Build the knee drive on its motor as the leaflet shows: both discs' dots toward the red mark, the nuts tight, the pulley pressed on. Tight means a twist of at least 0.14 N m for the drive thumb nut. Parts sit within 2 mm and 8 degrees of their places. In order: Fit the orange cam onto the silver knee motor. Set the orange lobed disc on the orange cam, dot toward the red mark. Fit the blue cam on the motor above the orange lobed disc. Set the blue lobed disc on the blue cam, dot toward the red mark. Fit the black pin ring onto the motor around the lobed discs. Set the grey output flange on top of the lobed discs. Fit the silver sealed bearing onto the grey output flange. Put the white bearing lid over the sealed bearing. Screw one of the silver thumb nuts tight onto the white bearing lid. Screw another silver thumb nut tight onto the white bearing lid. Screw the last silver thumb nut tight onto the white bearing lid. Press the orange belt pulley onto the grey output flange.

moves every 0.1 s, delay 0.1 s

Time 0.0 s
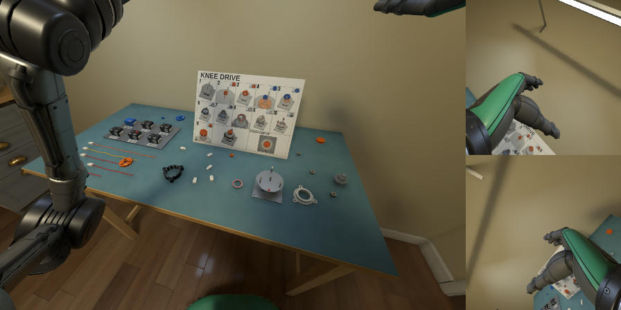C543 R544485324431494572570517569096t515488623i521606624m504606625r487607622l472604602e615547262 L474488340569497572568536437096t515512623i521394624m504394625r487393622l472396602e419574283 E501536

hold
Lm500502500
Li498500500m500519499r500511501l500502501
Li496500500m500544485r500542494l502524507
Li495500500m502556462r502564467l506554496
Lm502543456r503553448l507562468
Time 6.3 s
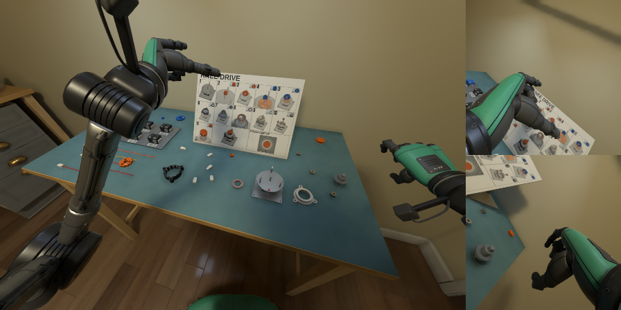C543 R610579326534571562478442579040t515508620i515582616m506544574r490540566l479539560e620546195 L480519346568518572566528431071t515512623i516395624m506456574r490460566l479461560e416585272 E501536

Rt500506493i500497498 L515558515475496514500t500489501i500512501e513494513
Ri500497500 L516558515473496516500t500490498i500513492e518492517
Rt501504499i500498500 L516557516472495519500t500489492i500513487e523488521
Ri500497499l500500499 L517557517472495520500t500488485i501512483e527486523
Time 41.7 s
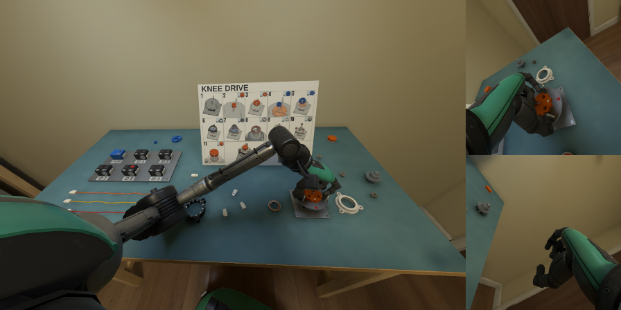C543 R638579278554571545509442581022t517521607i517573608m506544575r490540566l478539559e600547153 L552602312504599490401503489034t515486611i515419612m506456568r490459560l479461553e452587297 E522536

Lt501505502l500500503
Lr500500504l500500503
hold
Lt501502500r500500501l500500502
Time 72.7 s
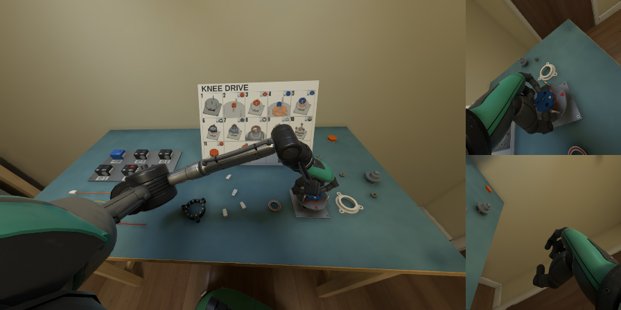C543 R638579278554571545509442581022t517521607i517573608m506544575r490540566l478539559e600546153 L551601315502600502401502490025t515480607i517425608m507455563r490457556l478458551e446576307 E522536

Lt499501500i500499500
Lt500502500i500498500
Lt499502500i499498500
Li500498500
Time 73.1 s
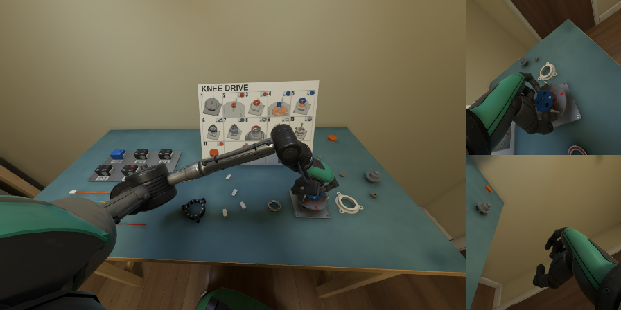C543 R638579278554571545509442581022t517521607i517573608m506544575r490540566l478539559e600547153 L551601315502600502401502490027t515482607i517424608m507455563r490457556l478458551e446576307 E522536

hold
hold
L500499500t500503503i499495504m500500501r500501501l500500501
L500497500t500504504i498495505m500501505r500502504l501502503
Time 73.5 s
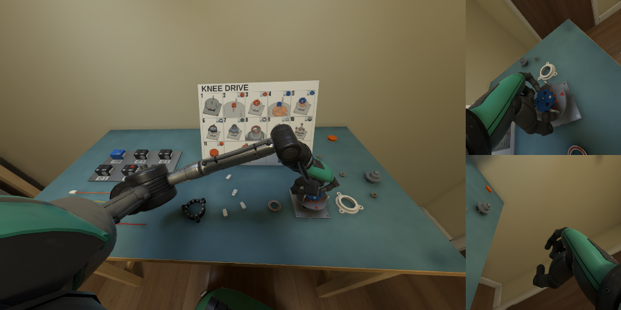C543 R638579278554571545509442581022t517521607i517573608m506544575r490540566l478539559e600546153 L551601315502600502401502490029t514483607i517422608m507455563r490457556l478458551e446576307 E522536

L500496500t501504503i498495505m500501506r500501503l501503504
L501497500t501502501i499498502m500500506r500502506l500501504
L500497500i500501499m500500506r500500504l500501502
Li500502499m500500505r500500504l500500502
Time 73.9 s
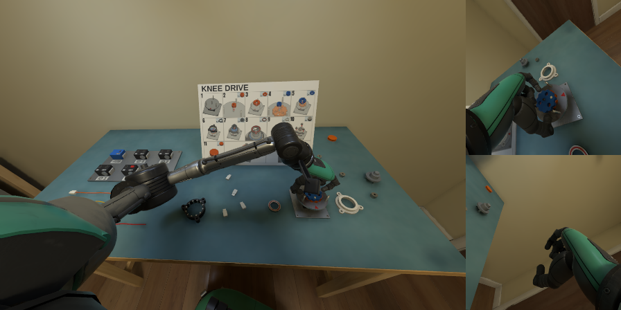C543 R638579278554571545509442581022t517521607i517573608m506544575r490540566l478539559e600546153 L551600315502600502401502490036t515487610i515417613m507456569r490459561l478460555e446575307 E522536

Li500502499m500501504r500500502l500500502
Lr500500502
Lr500500502l500500502
Lr500500502
Lr500501501
L500496499r500501501l501500501
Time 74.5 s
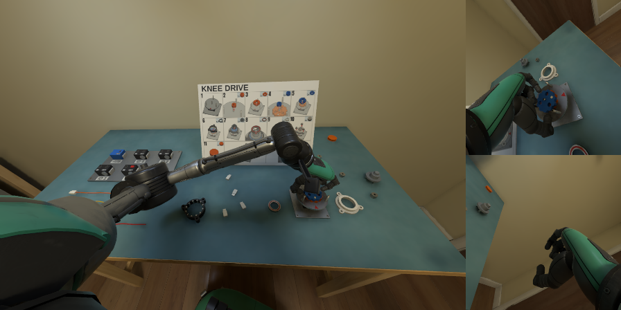C543 R638579278554571545509442581022t517521607i517573608m506544575r490540566l478539559e600546153 L551599315501600502401502490034t515487610i515419611m507457574r490459565l478461558e446575307 E522536

L500489499
L494483502502503498500t500505507i500495508
L480482509507511494500t500508512i500490514
L467486512514517490500t498510513i500492512
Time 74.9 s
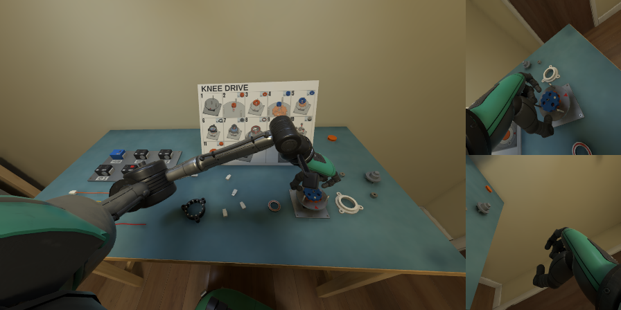C543 R638579278554571545509442581022t517521607i517573608m506544575r490540566l478539559e600546153 L549595315504600504400504494038t515490614i515416616m507457574r490460566l479461559e445574308 E522536

L459493508521519486500t500507508i500495506
L457500502526519483500t502502503
L456503499528518483500t502501500i500499500
L453505497528517486500t501501500
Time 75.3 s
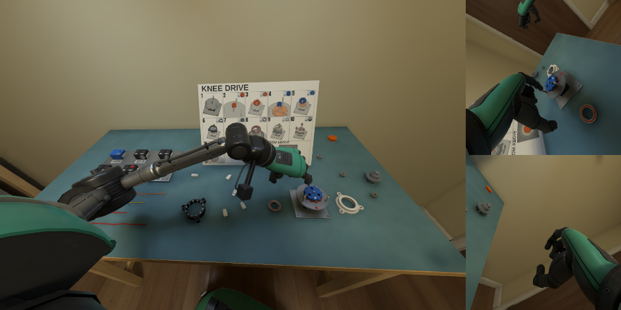C543 R638579278554571545508442581022t517521607i517573608m506544575r490540566l478539559e600546153 L533592319529590531406521525050t516497625i515408626m507457574r490460566l479461559e421573303 E522536

L446507496527516491500t499502500
L441508496519516499500t499501500
L439507497505514510500
L441506498491511519500
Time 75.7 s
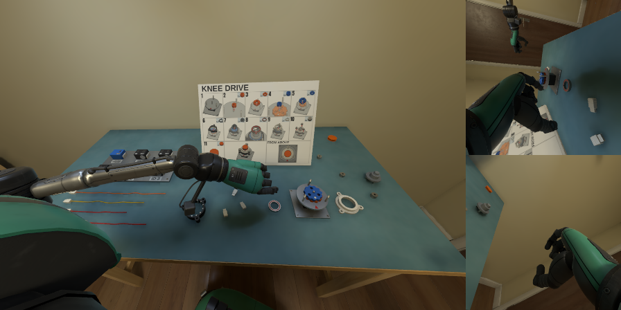C543 R638579278554571545508442581022t517521607i517573608m506544575r490540566l478539559e600547153 L511593318545574549417516553051t515499624i515408625m507457574r490460566l479461559e392557289 E522536

L446506498481509525500
L448506497475508527500
L447507495473506527500
L448508492477504523500
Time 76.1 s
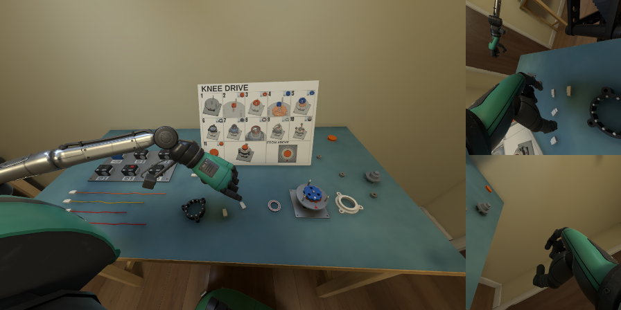C543 R638579278554571545509442581022t517521607i517573608m506544575r490540566l478539559e600547153 L486597316520595522421503561051t515499624i515408625m507457574r490460566l479461559e385545286 E522536

L452510490483502516500
L460510489490501510500
L471509490495500505500
L483506493
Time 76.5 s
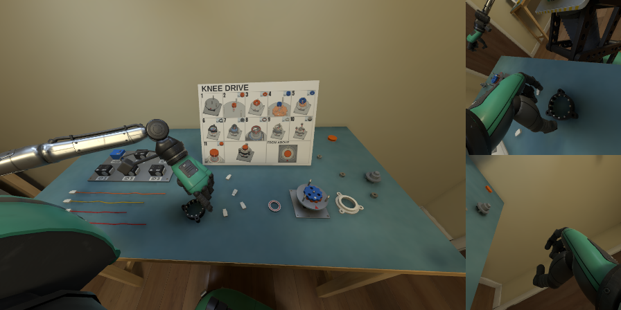C543 R638579278554571545509442581022t517521607i517573608m506544575r490540566l478539559e600546153 L467601311501600501422500563051t515499624i515408625m507457574r490460566l479461559e384540283 E522536

hold
hold
hold
Li500499500
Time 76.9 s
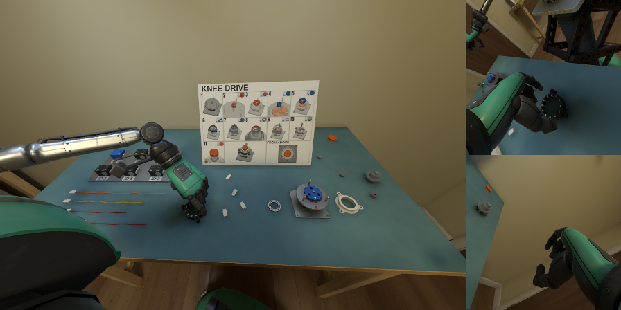C543 R638579278554571545509442581022t517521607i517573608m506544575r490540566l478539559e600546153 L464602310500600500422500562051t515499624i515408625m507457574r490460566l479461559e382537281 E522536

Lt500503500i500496500
Lt500507500i500491500
Lt500511499i500489499
Lt500510498i501491498
Lt500507499
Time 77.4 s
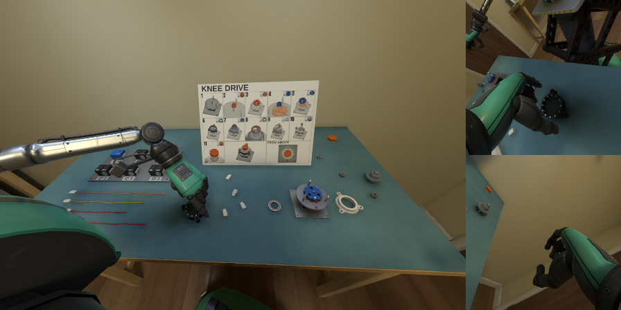C543 R638579278554571545509442581022t517521607i517573608m506544575r490540566l478539559e600546153 L464602310500600500422500562065t515507624i515397625m507457574r490460566l479461559e382537281 E522536

hold
Li500497499
hold
hold
hold
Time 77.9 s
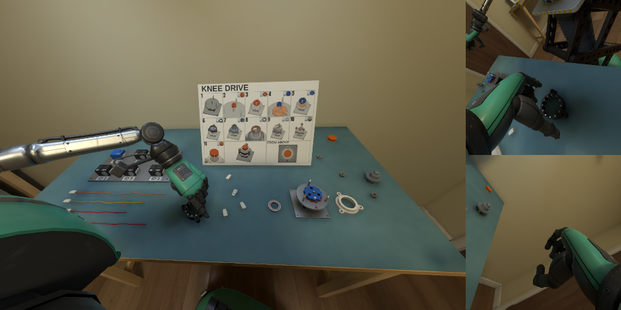C543 R638579278554571545509442581022t517521607i517573608m506544575r490540566l478539559e600546153 L464602310500600500422500562071t515512623i515397625m507457574r490460566l479461559e382537281 E522536

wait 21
Lt500497501i500501500
L499502500t500490501i500506501
L499505500t500491501i499511501
L499507500500499500500i499502500
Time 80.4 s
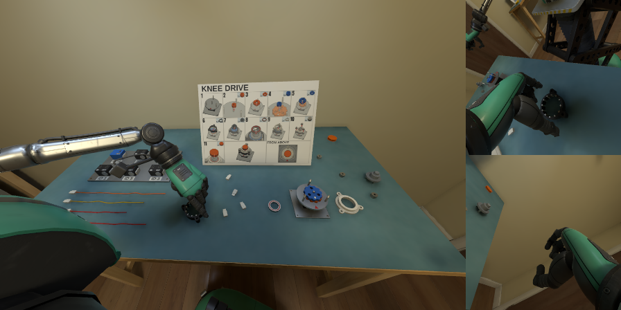C543 R638579278554571545509442581022t517521607i517573608m506544575r490540566l478539559e600546153 L464602310500600500422500562066t515509624i515400626m507457574r490460566l479461559e382537281 E522536

L500506500t500495500i500499499
L500506500t500496500i500500499
L500506500
L500506500i500504500
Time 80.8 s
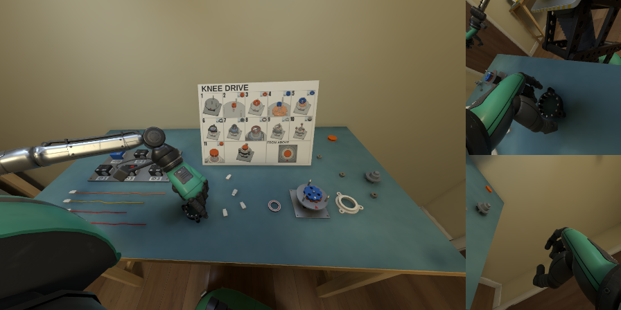C543 R638579278554571545509442581022t517521607i517573608m506544575r490540566l478539559e600546153 L464605310500600500421500562054t515500624i515405626m507457574r490460566l479461559e382537281 E522536

L500506500t500495501i500503501
L500506500t500499500i500501500
L500505500
L500503500
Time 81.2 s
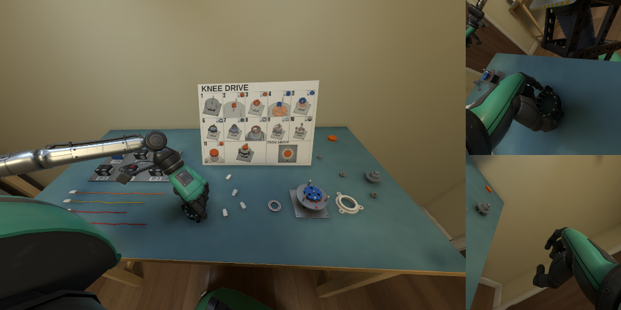C543 R638579278554571545509442581022t517521607i517573608m506544575r490540566l478539559e600546153 L464608310500600500421500562050t515497625i515408626m507457574r490460566l479461559e382538281 E522536

Lt500501500
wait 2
Lt500495500i500504500
L501500500
Lt500495500i500504500
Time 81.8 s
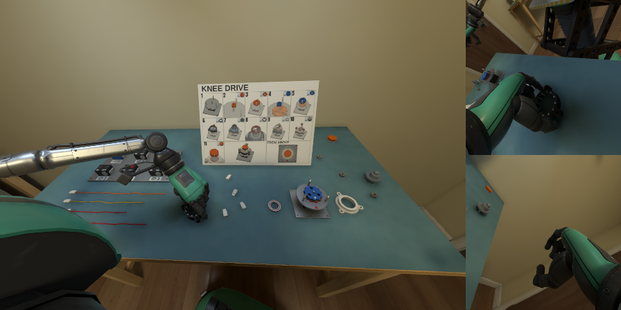C543 R638579278554571545509442581022t517521607i517573608m506544575r490540566l478539559e600546153 L464609310500600500421500562048t515496624i515410626m507457574r490460566l479461559e382539282 E522536

Lt500495500i500504500
Lt500496500i500504500
Lt500496500i500504500
Lt500496500i500504500
Lt500496500i500504500
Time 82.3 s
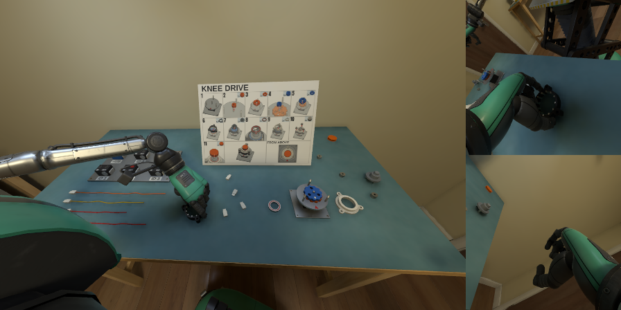C543 R638579278554571545509442581022t517521607i517573608m506544575r490540566l478539559e600546153 L464609310500600500421500562039t515490624i515416626m507457574r490460566l479461559e382539282 E522536

Lt500498500
Lt500491500i501510500m500500498r500500498l500500499
Lt501483498i502517498m500500497r500500497l500500497
Lt501481498i502518498m500500497
Lt501480497i501519497m500500497r500500497
Lt501480497i501519497m500500497r500500497l501499498
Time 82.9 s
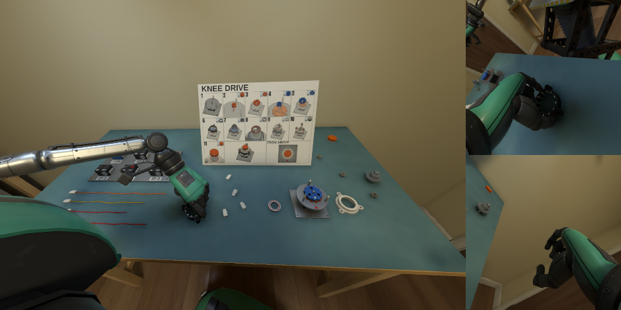C543 R638579278554571545509442581022t517521607i517573608m506544575r490540566l478539559e600546153 L464609310500600500421500562036t515489624i515418626m507457572r490460564l479461557e382539282 E522536

Lm500500497l501499498
L500498499m500500497r500500497l501499498
L502490499499499500500m500500497r500500497l500500498
L507481500
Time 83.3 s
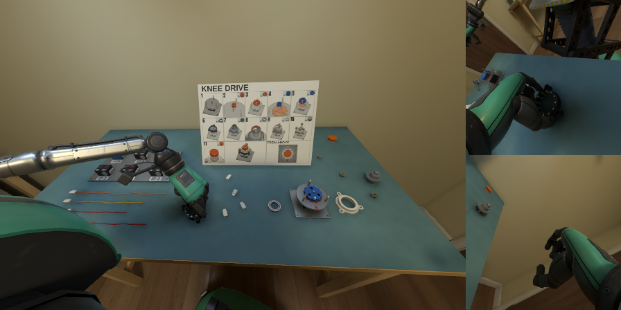C543 R638579278554571545509442581022t517521607i517573608m506544575r490540566l478539559e600546153 L464609310500600500421500562036t515488624i515418625m507457568r491460561l479460555e382539282 E522536

L519473501500498500500m500500497r500499497l500500498
L532469502501495500500
L542471502500492501500e517524522
L546476502500491501500m500499499r499499499l500499499
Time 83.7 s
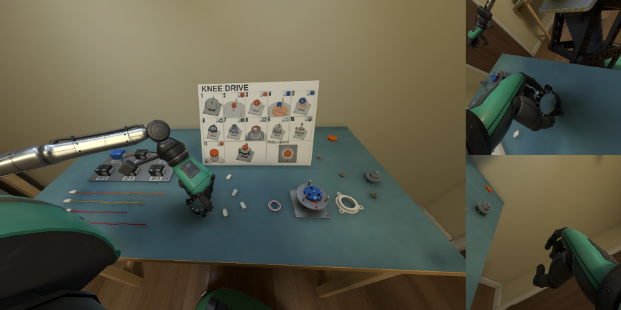C543 R638579278554571545509442581022t517521607i517573608m506544575r490540566l478539559e600546153 L470600310500600500420500559036t515488624i515418625m507457565r491460558l479460553e384542284 E522536

L549481503500490500500
L550485503500489500500
L550487502500488500500m500499499r500498499
L551489502501488500500
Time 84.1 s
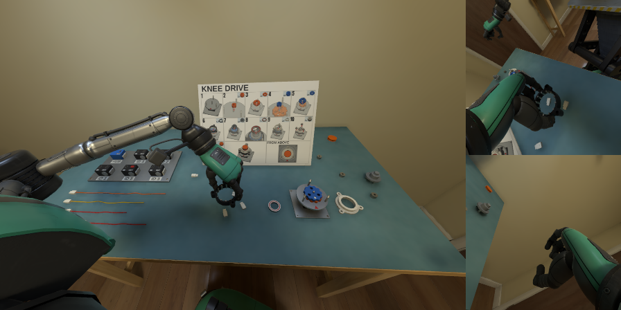C543 R638579278554571545509442581022t517521607i517573608m506544575r490540566l478539559e600547153 L493590311499600499411500546036t515488624i515418625m507456563r490459556l478459551e397554296 E522536

L551491502501488499500
L552493502501487499500
L552495503501487499500
L552497503501488500500
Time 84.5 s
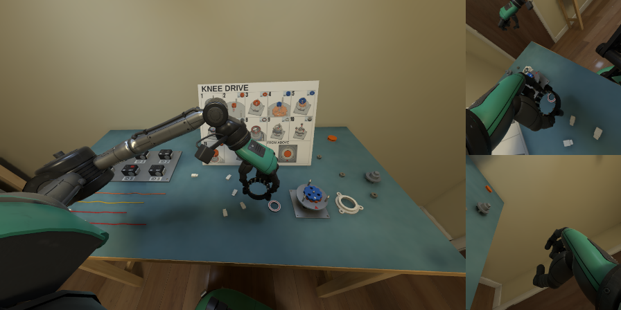C543 R638579278554571545509442581022t517521607i517573608m506544575r490540566l478539559e600547153 L512586312500600499405500532037t515488624i515418625m507455562r490457556l478459551e415561307 E522536

L552500502500488500500
L551502502500488499500
L548504502501490499500e541500507
L543506502501492499500e537499505
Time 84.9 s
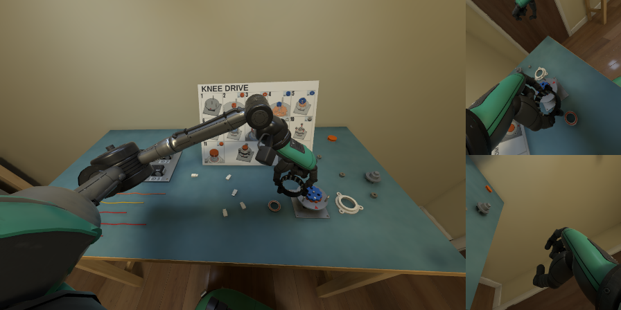C543 R638579278554571545509442581022t517521607i517573608m506544575r490540566l478539559e600547153 L534586313499600499401499514037t515488624i515418625m507455562r490457556l478459551e435563313 E522536

L532508502501494499500
L521508502
L509504502
L502502500
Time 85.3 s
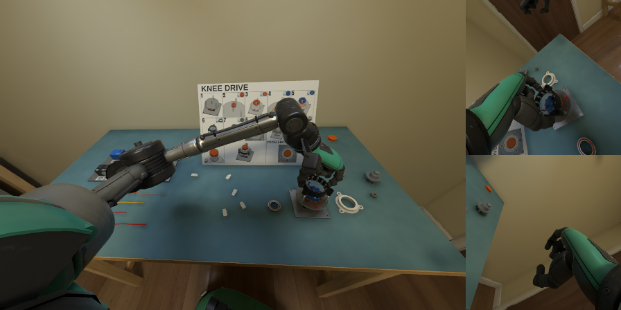C543 R638579278554571545509442581022t517521607i517573608m506544575r490540566l478539559e600546153 L551588314500600499400500504037t515488624i515418625m507455562r490457556l478459551e447563314 E522536

hold
hold
hold
L499501500
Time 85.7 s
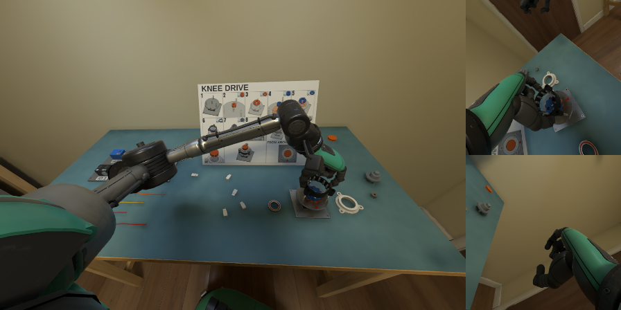C543 R638579278554571545509442581022t517521607i517573608m506544575r490540566l478539559e600546153 L552589314500600500400500504037t515488624i515418625m507455562r490457556l478459551e448564314 E522536

L499502500500499499500
L499502500
L499502499
L500503500
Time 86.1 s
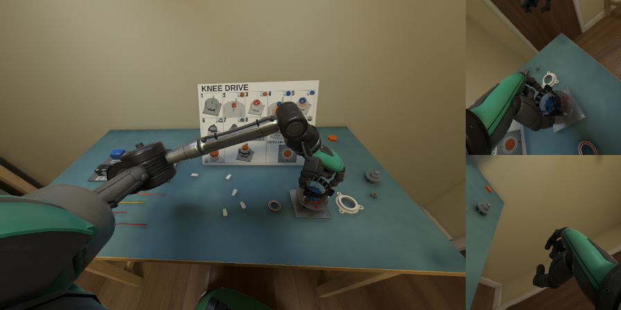C543 R638579278554571545509442581022t517521607i517573608m506544575r490540566l478539559e600546153 L551590314501600500400501503037t515488624i515418625m507455562r490457556l478459551e447564313 E522536

L500504500
L500505500
L500505500
L500505500
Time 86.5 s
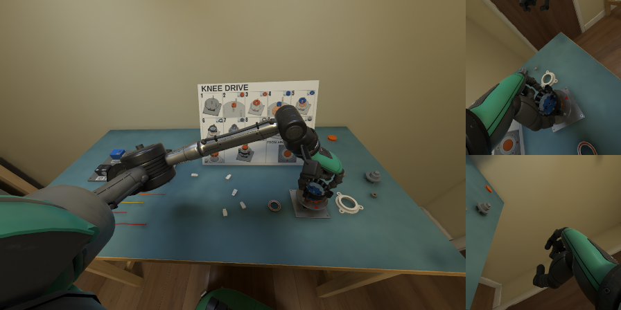C543 R638579278554571545509442581022t517521607i517573608m506544575r490540566l478539559e600546153 L551591314501600500400501503037t515488624i515418625m507455562r490457556l478459551e447565313 E522536

L500505500
L500505500
L500505500
L500505500
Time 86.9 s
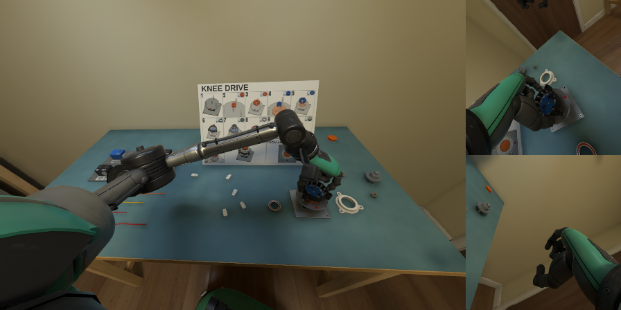C543 R638579278554571545509442581022t517521607i517573608m506544575r490540566l478539559e600546153 L551594314501600500400501503037t515488624i515418625m507455562r490457556l478459551e446566313 E522536

L499505500
L499505500
L500505500
L500505500
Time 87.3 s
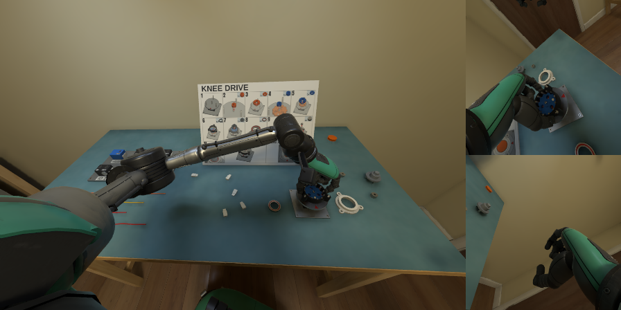C543 R638579278554571545509442581022t517521607i517573608m506544575r490540566l478539559e600546153 L551596314501600500400501503037t515488624i515418625m507455562r490457556l478459551e446567312 E522536

L500500500
hold
Lt503480498
hold
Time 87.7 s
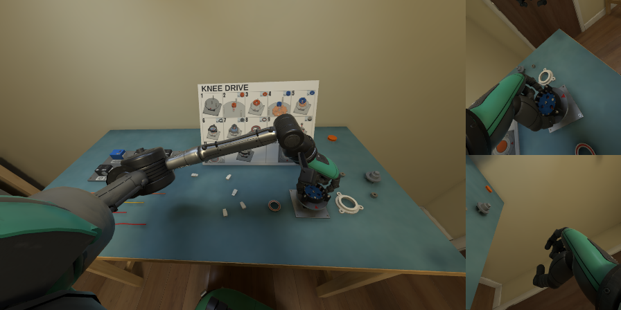C543 R638579278554571545509442581022t517521607i517573608m506544575r490540566l478539559e600546153 L551596314501600500400501503037t515488624i515418625m507455562r490457556l478459551e446567312 E522536

hold
hold
hold
hold
L499500500
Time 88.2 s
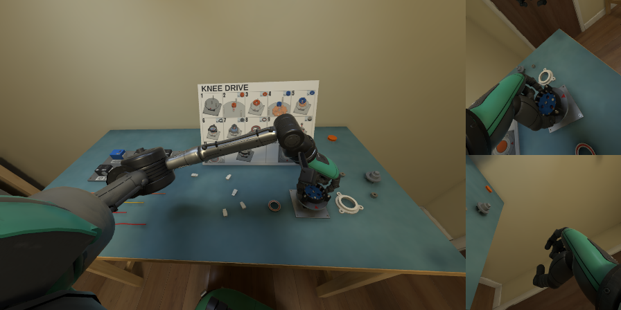C543 R638579278554571545509442581022t517521607i517573608m506544575r490540566l478539559e600546153 L551596314501600500400501503037t515488624i515418625m507455562r490457556l478459551e446567312 E522536

hold
L500501500
hold
hold
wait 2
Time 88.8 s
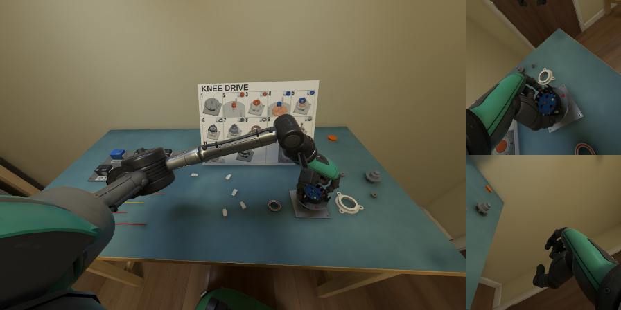C543 R638579278554571545509442581022t517521607i517573608m506544575r490540566l478539559e600546153 L551597314501600500400501503037t516488625i515418625m507455562r490457556l478459551e446567312 E522536

L500500500
L500502500
L499503500t501480497
L499503500
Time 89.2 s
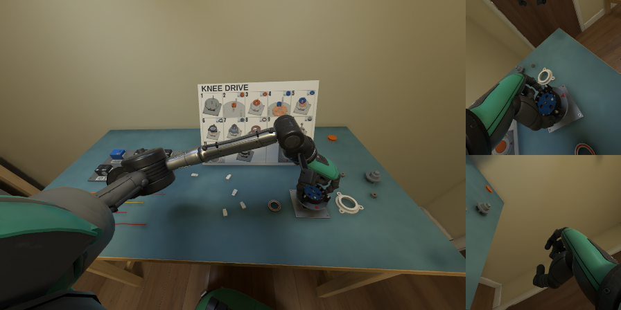C543 R638579278554571545509442581022t517521607i517573608m506544575r490540566l478539559e600546153 L552597314501600500400501503037t516488625i515418625m507455562r490457556l478459551e446567312 E522536

L500504500
L500504500
hold
L500504500
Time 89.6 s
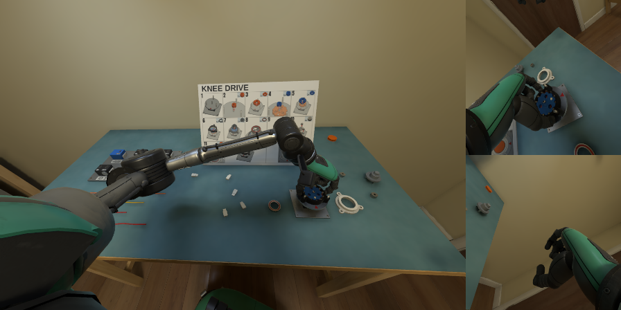C543 R638579278554571545509442581022t517521607i517573608m506544575r490540566l478539559e600546153 L552598314501600500400501503037t515488624i515418625m507455562r490457556l478459551e446568312 E522536

hold
L500500500
hold
hold
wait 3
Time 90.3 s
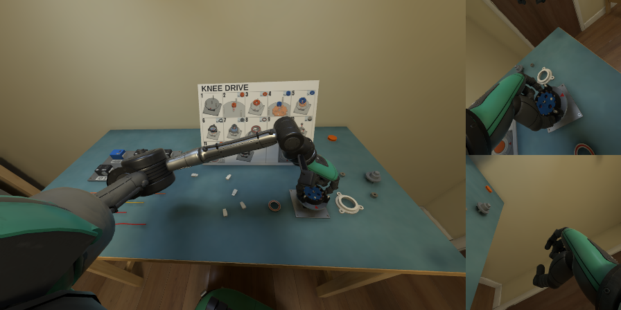C543 R638579278554571545509442581022t517521607i517573608m506544575r490540566l478539559e600546153 L552598314501600500400501503037t515488624i515418625m507455562r490457556l478459551e446568312 E522536

Lt501481498i502518499
Lt500488500i501510501m500500501
Lt500502502i501498502m500501505r500501502l500500501
Lt500516500i500485500m500500507r500501504
Lt500520499i500480498m500501509r500501506l501502505
Lt500519498m500501508r500502508l501502507
Lt500512498i500490498
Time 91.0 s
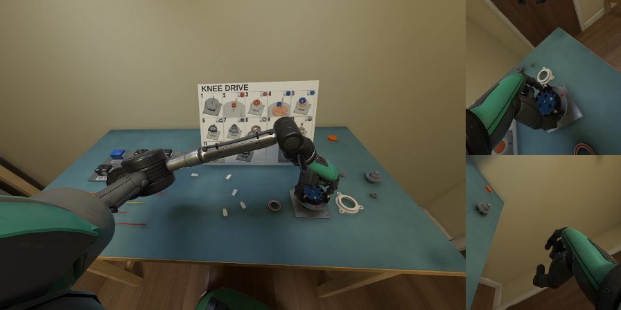C543 R638579278554571545509442581022t517521607i517573608m506544575r490540566l478539559e600546153 L552598314501600500400501503055t515500625i515405626m507456569r490458559l478459553e446568312 E522536

hold
Li500498499l500500502
Lr500500501
hold
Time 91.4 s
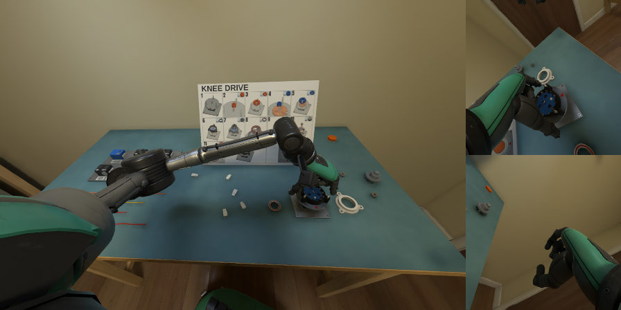C543 R638579278554571545509442581022t517521607i517573608m506544575r490540566l478539559e600546153 L552598314501600500400501503070t515512623i515396624m507457575r490460565l479461559e446568312 E522536

hold
hold
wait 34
R493501513498498500500 L499492500
R487503528494496501500 L499483502
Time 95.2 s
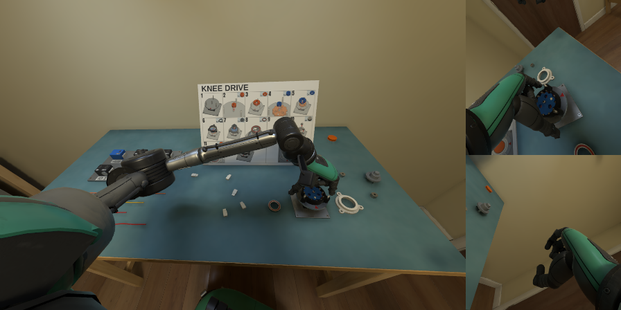C543 R638579278554571545509442581022t517521607i517573608m506544575r490540566l478539559e600546153 L552598314501600500400501503069t515512623i515399625m507457575r490460566l479461560e446568312 E522536

R481505543488491502500 L497475513
R477507552482486504500 L493473525502500500500
R474508556479483507500 L483477537508500498500
R474507554479482510500 L473482544514500497500
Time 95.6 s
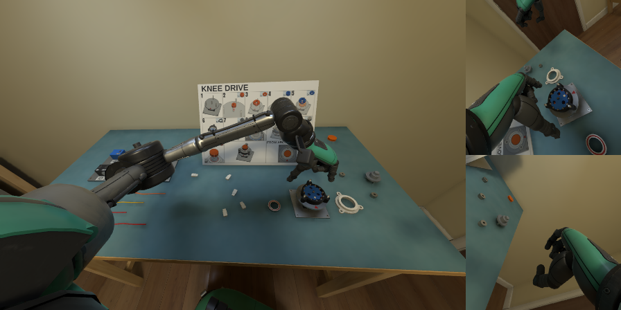C543 R629582297545582537497460592022t517521607i517573608m506544575r490540566l478539560e613539170 L549588321501600503400501503069t515512623i515399625m507457575r490460566l479461560e446564314 E522536

R475506552479484514500 L464487543521500496500
R477507551478487518500 L458490537526500494500
R478509549480490520500 L452493533528500493500
R479512546483494519500 L446495532530499493500
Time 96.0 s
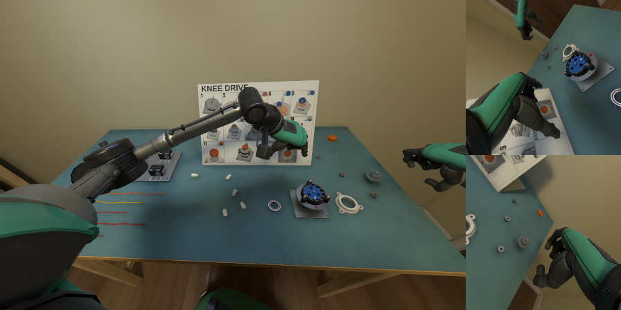C543 R620586317523596519484485597022t517521607i517573608m506544575r490540566l478539560e622533201 L536583338507595529400506504069t515512623i515399625m507457575r490460566l479461560e430561313 E522536

R482513536487497515500 L442497531528495492500
R488512524493499509500 L439498528522488490500e436485462
R494508512498500503500 L438498524514483488500
L437498521507481488500
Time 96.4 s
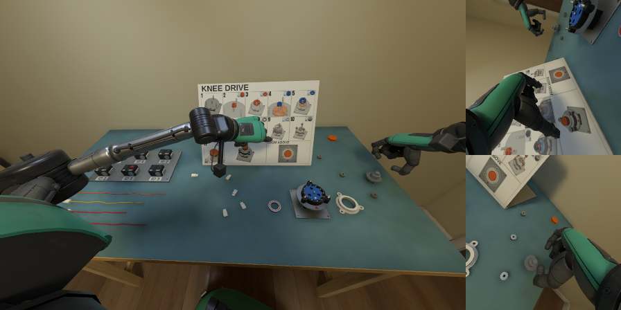C543 R612592332500600500479500598022t517521607i517573608m506544575r490540566l478539560e619533225 L509580353513573567402519498069t515512623i515399625m507457575r490460566l479461560e403557300 E522536

L436499519502479489500
L435499517498478490500
R500500500500500500500 L435499514497479490500
L434499512497479490500
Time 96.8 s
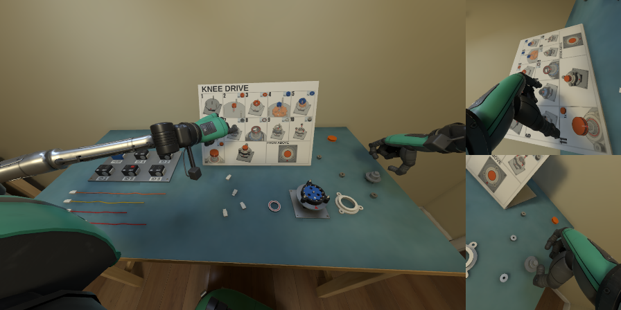C543 R612592333500600500479500598022t517521607i517573608m506544575r490540566l478539560e619533227 L482579361504571571411534471069t515512623i515399625m507457575r490460566l479461560e385544285 E522536

L434499508498479489500e489451469
L433499504500479487500e491464465
L436500500502480487500
L443500497502483487500
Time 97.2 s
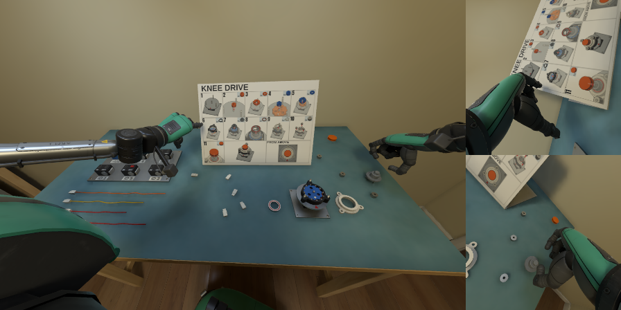C543 R612592333500600500479500598022t517521607i517573608m506544575r490540566l478539560e619533226 L453579364495572569430547446069t515512623i515399625m507457575r490460566l479461560e378522270 E522536

L455501496502487488500
L468500496502491491500
L482500498501494495500
L493500499
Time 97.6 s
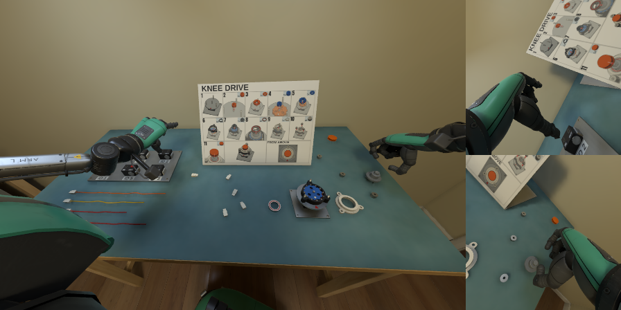C543 R612592333500600500479500598022t517521607i517573608m506544575r490540566l478539560e619533226 L436579362495571570448558438069t515512623i515399625m507457575r490460566l479461560e376517259 E522536

hold
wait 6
L500500500
hold
hold
